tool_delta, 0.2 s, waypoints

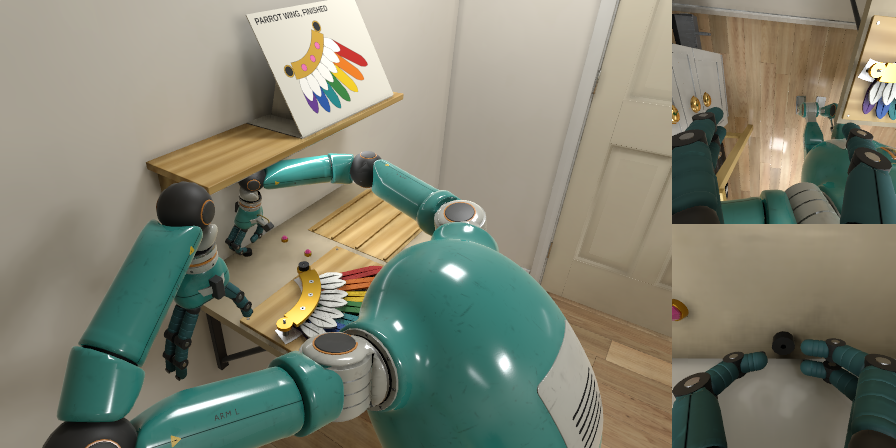R -264 748 1084, -18 98 12, -55 0 -84, 32, tips 0 -25 129, 12 24 131, -12 24 131. L -203 539 530, 0 100 0, 58 0 82, 126, tips 0 75 145, 12 -74 147, -12 -74 147. Base. Camera 774, -1 53 85, 100 2 0

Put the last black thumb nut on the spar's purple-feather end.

R500500502500500500501t500500500i500500500m500500500 L500500500 B500500500
